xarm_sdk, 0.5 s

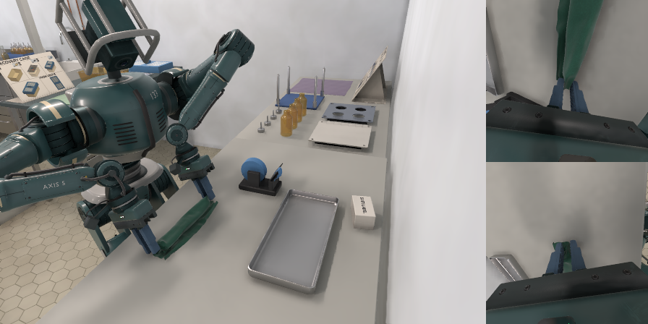R 378 -199 903, 40 7 -91, -90 -16 -41, 14. L 332 43 900, 40 7 -91, -90 -16 -41, 14. Base. Camera 933 -485 1440, -57 67 -48, 77 63 -5
right.set_servo_cartesian([377.6, -199.2, 902.5, -156.0, 0.0, -79.9])
right.set_gripper_position(110)
left.set_servo_cartesian([332.4, 43.5, 900.3, -155.8, 0.2, -80.0])
left.set_gripper_position(106)
base.move(0.0, 0.0, 0.0)

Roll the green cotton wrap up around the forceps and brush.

right.set_servo_cartesian([386.4, -217.1, 909.8, -161.0, -0.1, -79.8])
right.set_gripper_position(133)
left.set_servo_cartesian([331.4, 62.7, 908.4, -160.8, 0.2, -80.0])
left.set_gripper_position(153)
